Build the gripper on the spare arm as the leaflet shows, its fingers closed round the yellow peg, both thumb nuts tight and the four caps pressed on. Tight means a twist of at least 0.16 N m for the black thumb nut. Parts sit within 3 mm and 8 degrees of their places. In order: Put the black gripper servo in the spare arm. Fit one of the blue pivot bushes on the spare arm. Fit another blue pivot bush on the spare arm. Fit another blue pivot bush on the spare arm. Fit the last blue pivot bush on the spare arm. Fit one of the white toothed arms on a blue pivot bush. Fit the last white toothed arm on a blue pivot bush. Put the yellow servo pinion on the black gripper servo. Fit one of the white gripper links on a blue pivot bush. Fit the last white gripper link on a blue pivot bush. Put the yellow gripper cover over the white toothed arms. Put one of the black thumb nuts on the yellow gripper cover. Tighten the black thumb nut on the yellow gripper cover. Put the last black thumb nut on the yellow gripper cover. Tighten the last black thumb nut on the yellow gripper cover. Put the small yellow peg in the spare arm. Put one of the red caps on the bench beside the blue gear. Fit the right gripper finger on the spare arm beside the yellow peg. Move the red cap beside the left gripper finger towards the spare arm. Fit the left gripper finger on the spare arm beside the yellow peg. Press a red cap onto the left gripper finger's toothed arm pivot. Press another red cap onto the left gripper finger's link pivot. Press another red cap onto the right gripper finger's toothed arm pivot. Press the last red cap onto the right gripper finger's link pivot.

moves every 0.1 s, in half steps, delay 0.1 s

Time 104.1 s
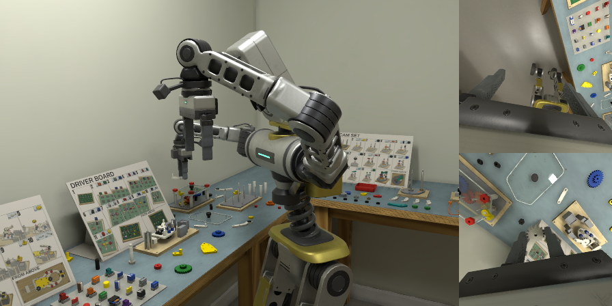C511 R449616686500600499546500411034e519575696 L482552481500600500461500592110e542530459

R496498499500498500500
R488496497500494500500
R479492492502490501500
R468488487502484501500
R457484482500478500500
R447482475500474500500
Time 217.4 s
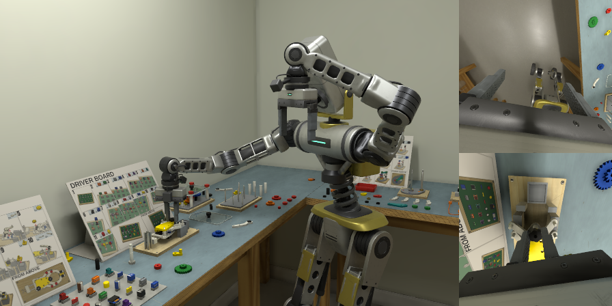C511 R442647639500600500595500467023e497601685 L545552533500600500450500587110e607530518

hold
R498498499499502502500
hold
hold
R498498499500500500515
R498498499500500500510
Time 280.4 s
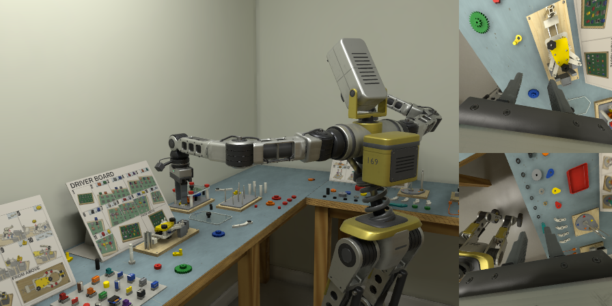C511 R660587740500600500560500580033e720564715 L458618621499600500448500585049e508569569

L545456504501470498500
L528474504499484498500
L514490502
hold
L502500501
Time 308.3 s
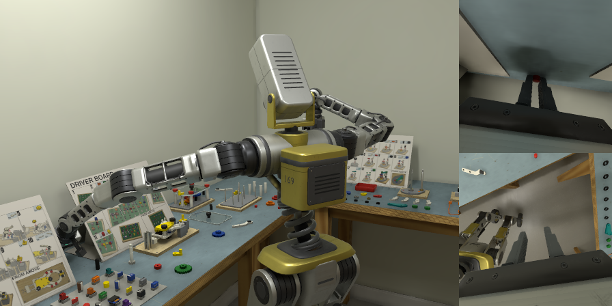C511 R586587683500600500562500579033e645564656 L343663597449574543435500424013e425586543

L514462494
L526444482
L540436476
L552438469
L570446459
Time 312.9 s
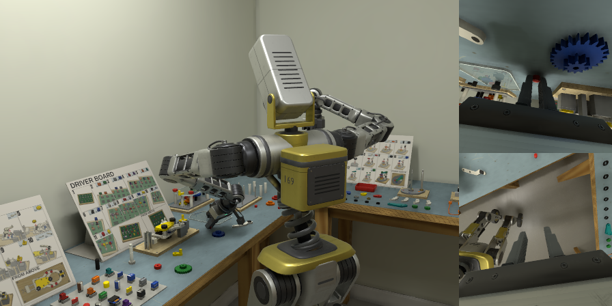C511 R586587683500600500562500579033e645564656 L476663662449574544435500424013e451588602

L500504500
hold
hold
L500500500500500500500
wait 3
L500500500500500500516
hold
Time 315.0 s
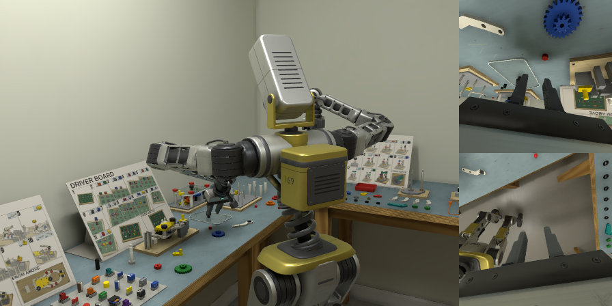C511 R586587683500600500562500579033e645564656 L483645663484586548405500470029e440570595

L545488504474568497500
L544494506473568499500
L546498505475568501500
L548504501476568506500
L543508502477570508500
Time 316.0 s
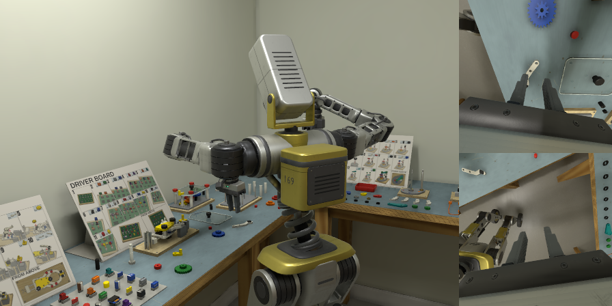C511 R586587683500600500562500578033e645564656 L504650665507600505439501579029e458571610

L504530499495534511500
L500520500496520507500
L500510500499510504500
hold
hold
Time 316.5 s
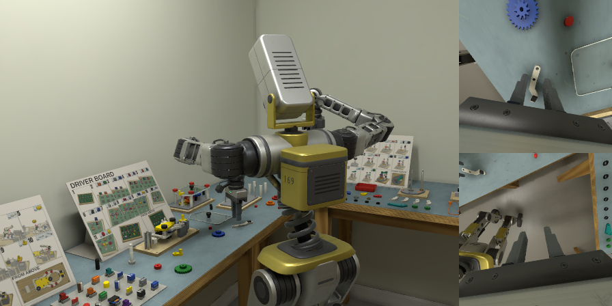C511 R586587683500600500562500579033e645564656 L505656665500600500459500591029e463574613

hold
L500510500500502500500
L498522499500506500500
L500530500
L502532501500502500500
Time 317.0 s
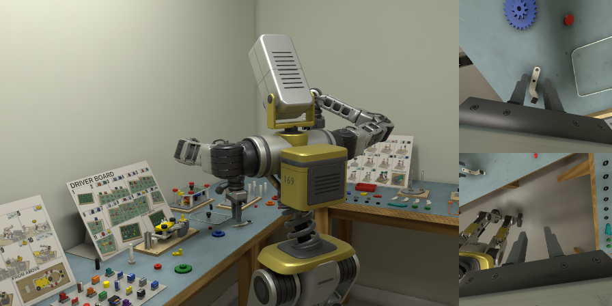C511 R586587683500600500562500579033e645564656 L505659665500600500461500592029e463576613

L501526498
L501516498
L500508500
hold
L500500500
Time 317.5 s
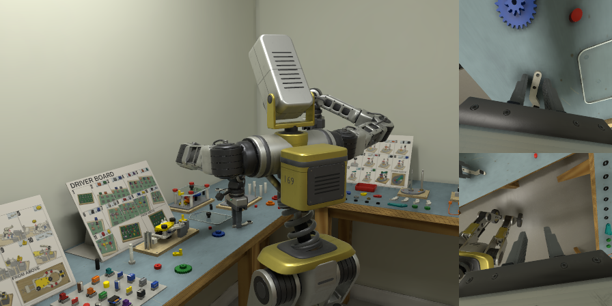C511 R586587683500600500562500578033e645564656 L505664665500600500462500592029e464579613

L500500500500500500471
hold
hold
hold
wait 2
L500478500
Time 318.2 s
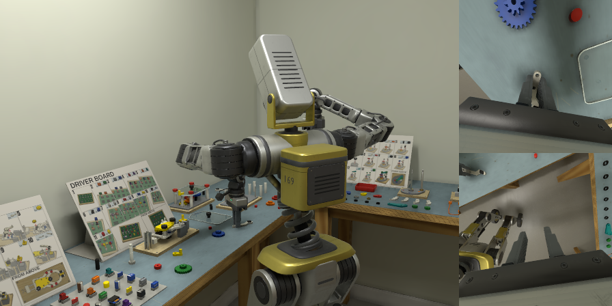C511 R586587683500600500562500578033e645564656 L505664664500600500462500592012e464579613

L499454502
L498426499500492500500
L493408496500484500500
L482400489500478500500e471434484
L470402481500472500500e464430473
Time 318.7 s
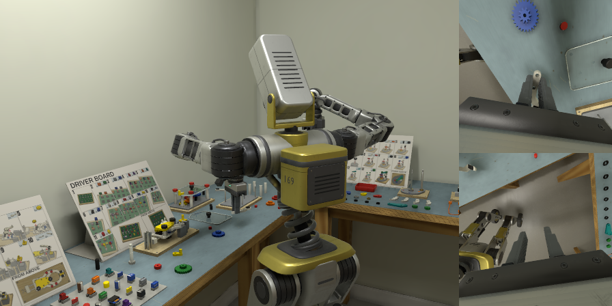C511 R586587683500600500562500579033e645564656 L502640663500600501449499586012e459566611

L450414471498468499500
L432430462498466499500
L418456458500464500500
L411478454498462499500
L410494450498462499500
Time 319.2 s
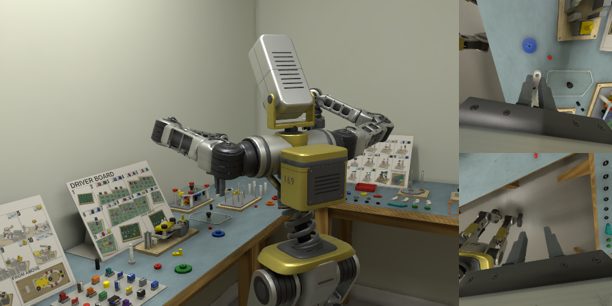C511 R586587683500600500562500579033e645564656 L481627652500600500423500564012e443555596

L411500448500464500500
L407502447499466502500
L406504449498470501500
L413508455498474499500e466500430
L426512460500480500500
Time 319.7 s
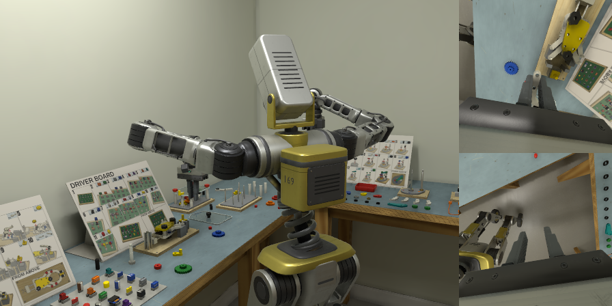C511 R586587683500600500562500578033e645564656 L459628639500600500409500541012e430555575

L451514476500486500500
L474516490500492500500
L490512499
L498504499499500502500
hold
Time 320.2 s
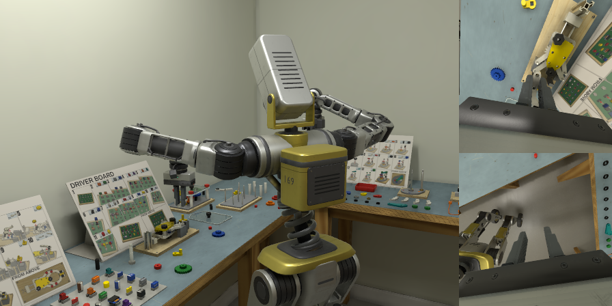C511 R586587683500600500562500578033e645564656 L451631635500600500406500534012e428557570

hold
L501514502
L501530502
L499548502
L499556502
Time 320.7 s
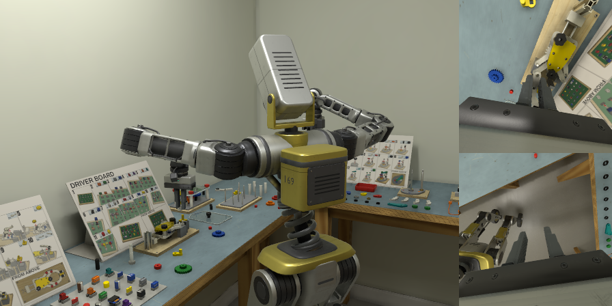C511 R586587683500600500562500579033e645564656 L452639636500600500406500534012e428559572

L498546499
L499528498
L501514498
hold
hold
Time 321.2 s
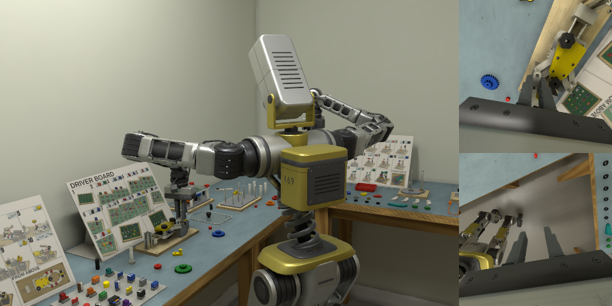C511 R586587683500600500562500579033e645564656 L451644636500600500406500534012e428563573

hold
L499500502498500499500
L499500502496504499500
L499504502
L499508502498502499500
L498510501
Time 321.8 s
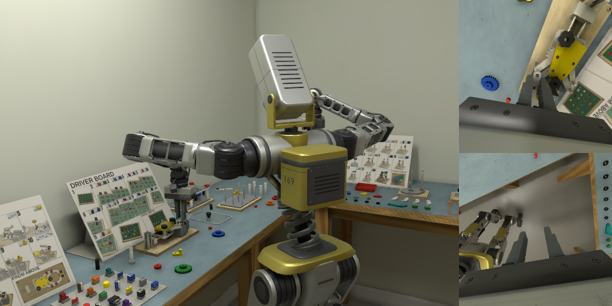C511 R586587683500600500562500579033e645564656 L451645636500600498407501536012e428563574

L500510500
L500510500500498500500
L500510500500496500500
L500508500
L500508500
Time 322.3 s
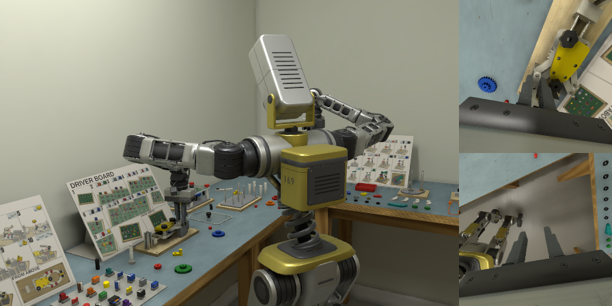C511 R586587683500600500562500579033e645564656 L451648636500600498406501535012e428565575

L499508502
L498508501
hold
hold
L501502498500500500514
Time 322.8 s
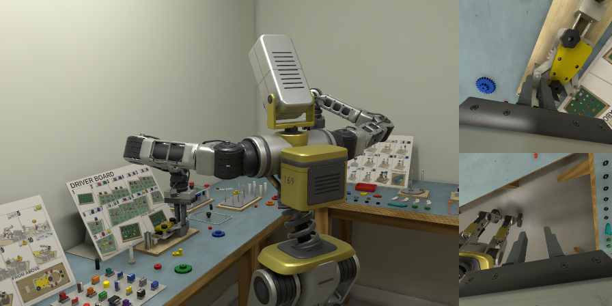C511 R586587683500600500562500579033e645564656 L451649636501600498406501535012e428565575

L501502498500500500507
hold
L500498500
hold
hold
L498482499
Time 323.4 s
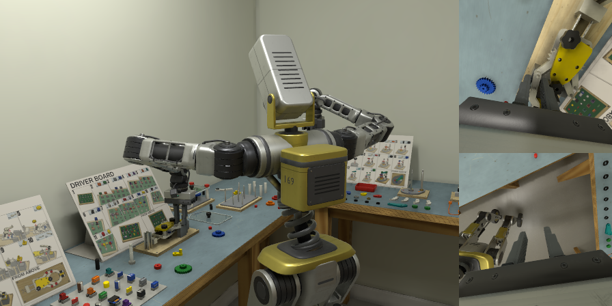C511 R586587683500600500562500578033e645564656 L451649636501600498406501535019e428565575

L494464498500496500500
L480452488500482500500e494474477
L464450473500468500509e489474459
L437462457500452500500e484482439
L420476446500440500500
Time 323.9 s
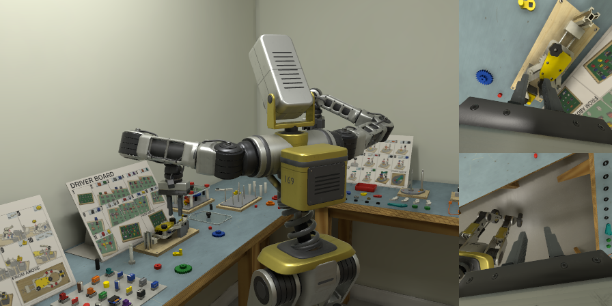C511 R586587683500600500562500579033e645564656 L442638631501600499401501512028e426560565

L419488442500434500500
L424494443500432500500
L425494448499432502500
L423490449499432502500
L420494446499434502500
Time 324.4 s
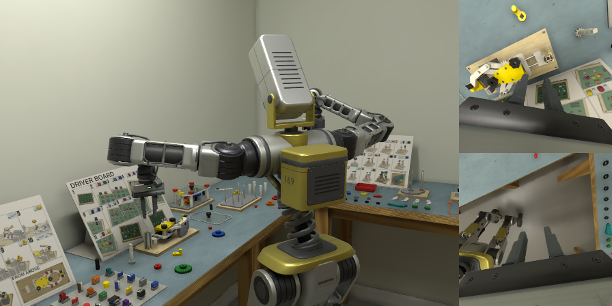C511 R586587683500600500562500578033e645564656 L421635615501600500414501449028e423561546

L418498444499434502500
L414498443500434500500
L411496446500438500500e503504466
L424496452499450502500e505498474
L441494458499464502500
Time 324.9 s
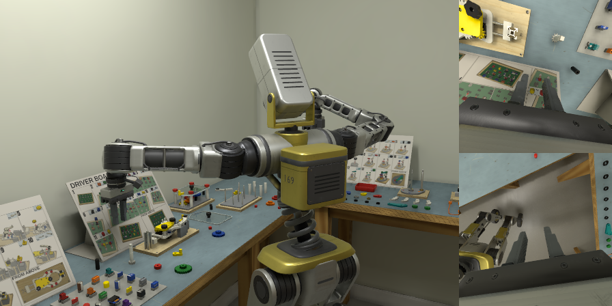C511 R586587683500600500562500579033e645564656 L398634600501600500457501410028e424563534

L458494472499476502500
L472496482498486499500
L486500492
L496500499499500502500
hold
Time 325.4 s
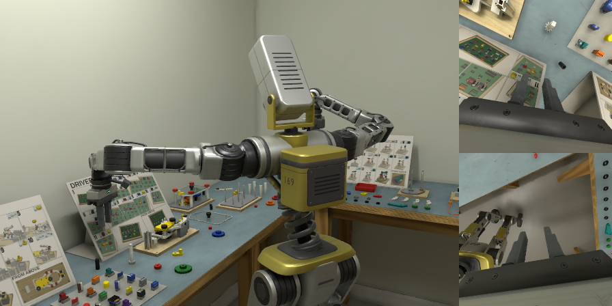C511 R586587683500600500562500579033e645564656 L391633595500600500469500405028e424564533

hold
B499500499
B494500491
B484500476
L502498501 B472501459
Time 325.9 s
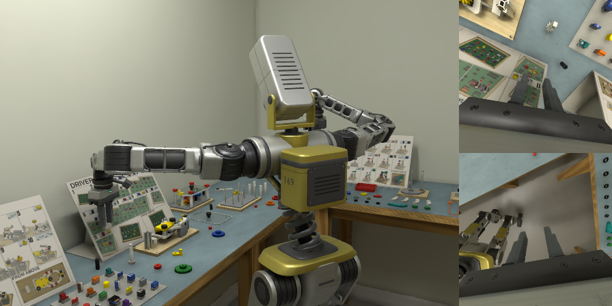C511 R591587679500600500565500576033e649564650 L393634598500600500466500406028e425564534

R505498495 L504496501 B463502446
B458502438
B456502436
R500500500 B457503438
B462503444
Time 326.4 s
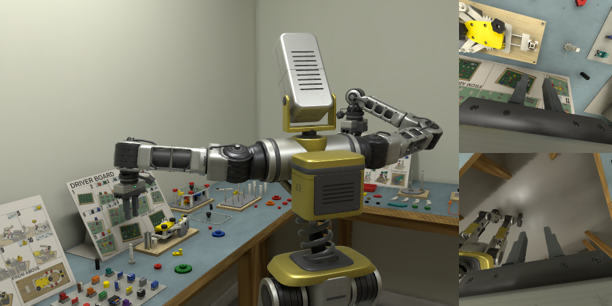C511 R629587642500600500582500558033e675564604 L417633614500600500443500418028e431564544

B470502455
B481500471
B493500487
R496502505 L498502499 B503500494
B511500488
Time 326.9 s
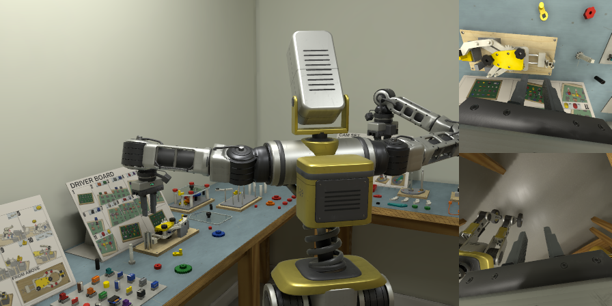C511 R638587630500600500586500551033e683564584 L425633618500600500437500422028e433564548

B518500476
R504500501 L501500504 B525499464
L501500504 B531498455
B537498447
R502502501 L501500502 B542498440
